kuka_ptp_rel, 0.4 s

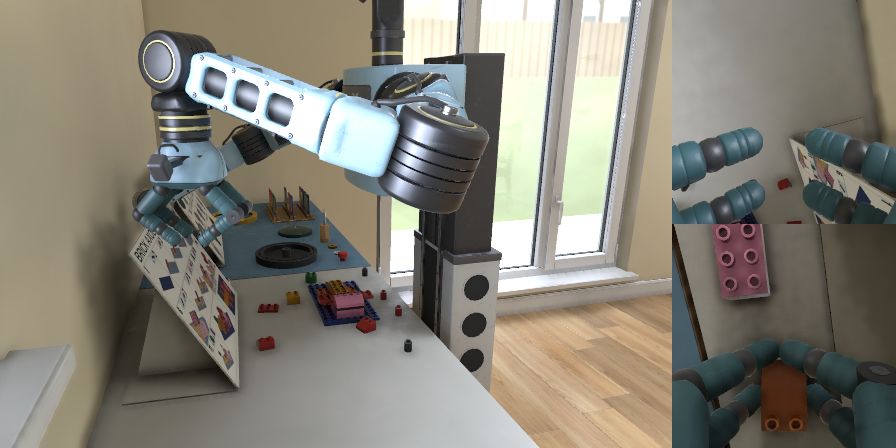R joints 64 36 -89 56 -92 80 120, 500 -286 30, -25 4 -97, 18 98 0, 0, tips 19 -10 127, 19 5 125, -19 21 131, -19 -21 131. L joints 63 71 -46 112 -92 109 18, 423 339 318, 0 1 -100, 94 -34 0, 22, tips 19 19 109, 19 -19 109, -19 -19 109, -19 19 109. Torso joints 712. Base. Camera 392 961 511, -23 -94 -27, -97 24 -1

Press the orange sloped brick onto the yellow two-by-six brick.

R: PTP_REL {A1 1.74, A2 2.21, A3 0.43, A4 3.98, A5 0.21, A6 2.09, A7 1.77}
R: GRIP(0.9)
R: SET_index({index_x 0.0, index_y 1.0, index_z 0.8})
L: PTP_REL {A1 0.01, A2 -0.04, A3 -0.01, A4 -0.06, A5 -0.03, A6 0.01, A7 -0.03}
L: GRIP(22.3)
